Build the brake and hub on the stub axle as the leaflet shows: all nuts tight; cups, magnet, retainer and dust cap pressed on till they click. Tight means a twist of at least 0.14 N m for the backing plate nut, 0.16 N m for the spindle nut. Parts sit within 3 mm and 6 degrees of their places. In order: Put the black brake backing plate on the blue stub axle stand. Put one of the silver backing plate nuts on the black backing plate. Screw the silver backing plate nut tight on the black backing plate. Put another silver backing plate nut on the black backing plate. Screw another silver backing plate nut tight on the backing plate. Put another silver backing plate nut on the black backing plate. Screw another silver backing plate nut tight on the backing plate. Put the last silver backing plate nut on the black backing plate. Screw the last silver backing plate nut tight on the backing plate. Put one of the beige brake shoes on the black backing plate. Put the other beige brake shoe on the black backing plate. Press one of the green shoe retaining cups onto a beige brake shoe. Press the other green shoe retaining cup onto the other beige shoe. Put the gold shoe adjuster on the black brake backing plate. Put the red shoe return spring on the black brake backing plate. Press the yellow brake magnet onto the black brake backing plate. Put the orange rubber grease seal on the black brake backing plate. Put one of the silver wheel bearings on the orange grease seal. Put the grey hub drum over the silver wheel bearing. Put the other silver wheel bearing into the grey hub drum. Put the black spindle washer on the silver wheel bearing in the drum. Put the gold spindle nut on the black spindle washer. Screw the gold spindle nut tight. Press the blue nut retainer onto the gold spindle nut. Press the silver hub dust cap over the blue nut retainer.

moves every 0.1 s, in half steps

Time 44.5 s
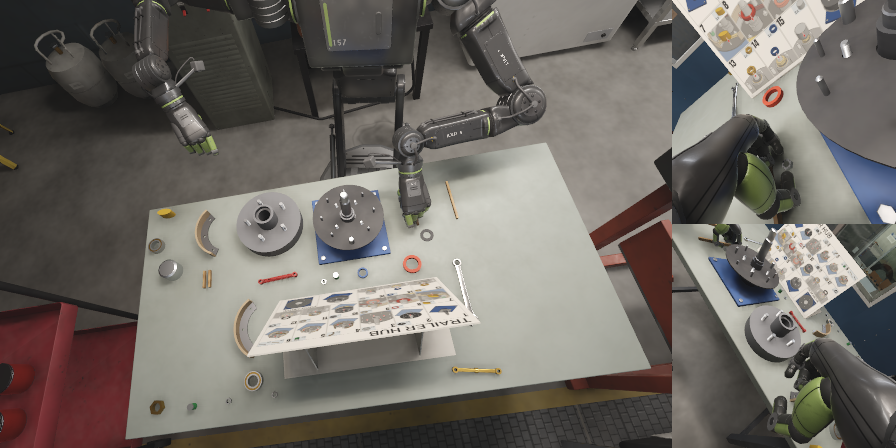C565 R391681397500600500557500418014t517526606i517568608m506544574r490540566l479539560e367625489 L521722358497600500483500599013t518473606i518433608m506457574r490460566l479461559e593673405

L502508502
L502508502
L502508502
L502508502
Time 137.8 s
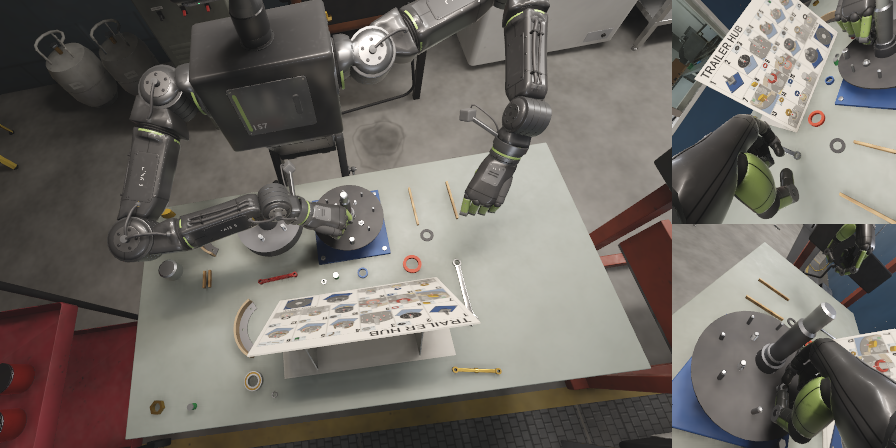C565 R474702341500600503600500500002t518534607i518557608m506545562r490542556l478542551e376650317 L555681344500600500554500584008t518470606i518437608m507457574r490460566l478461560e574611434

R498508502
R498510502
R498512502
hold
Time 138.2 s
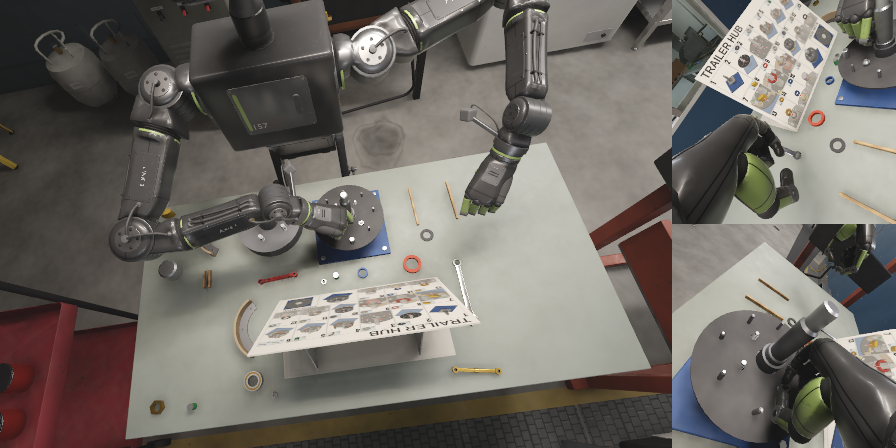C565 R474703341501600503600499500002t518533606i519557607m506545562r490542556l478542551e376651318 L555681344500600500554500584008t518470606i518437608m507457574r490460566l478461560e574611434

hold
R496502501
R496496501
R496490501
R498486502
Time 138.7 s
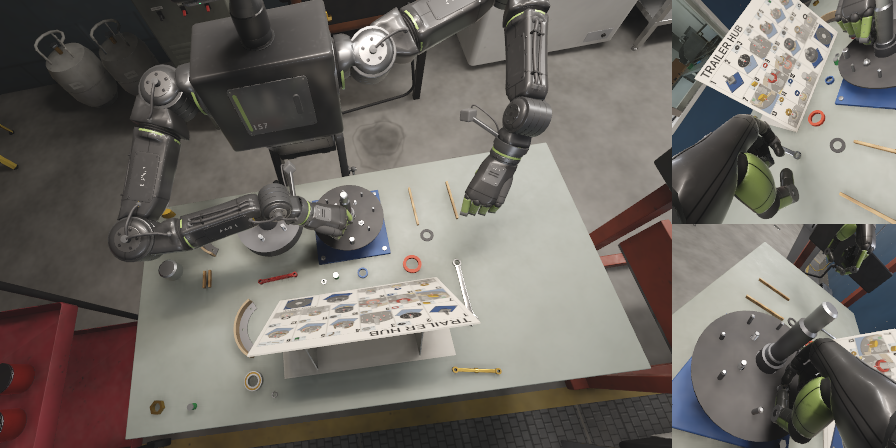C565 R474702341500600503600500500002t517534606i519557608m506545562r490542556l478542551e376651318 L555681344500600500554500584008t518470606i518437608m507457574r490460566l478461560e574611434

hold
hold
hold
R498498504
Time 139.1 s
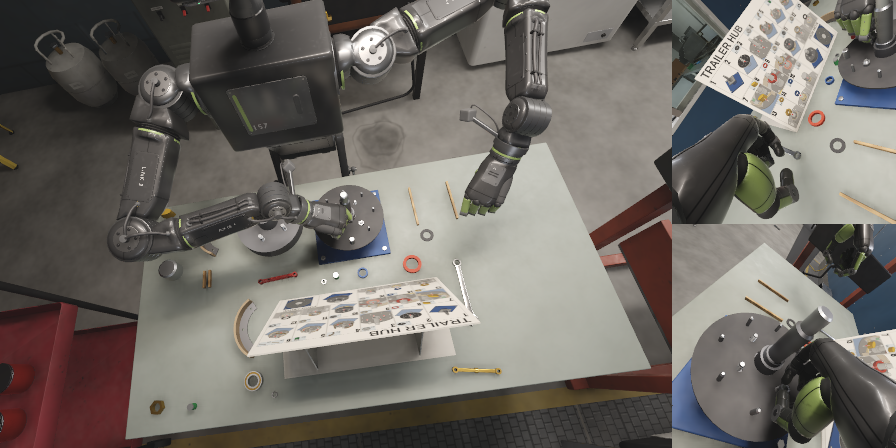C565 R474701341500600503600500500001t517534606i519557608m506545562r490542556l478542551e376650317 L555681344500600500554500584008t518470606i518437608m507457574r490460566l478461560e574611434

R498500504
R498504504
R498506504
R498508502
